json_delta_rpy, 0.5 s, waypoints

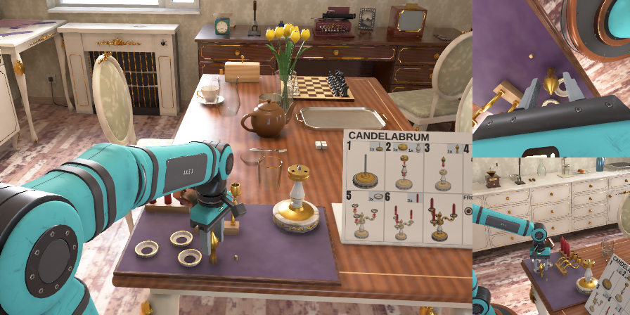R 356 -244 70, 0 0 -100, -64 77 0, 46. Camera -440 -2 730, 83 -31 -46, -35 -94 0

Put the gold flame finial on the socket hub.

{"arm": {"position": {"x": -0.1, "y": 0.4, "z": 0.1}, "rotation": {"roll": 0.0, "pitch": 0.1, "yaw": 0.0}, "grip": 0.00}}
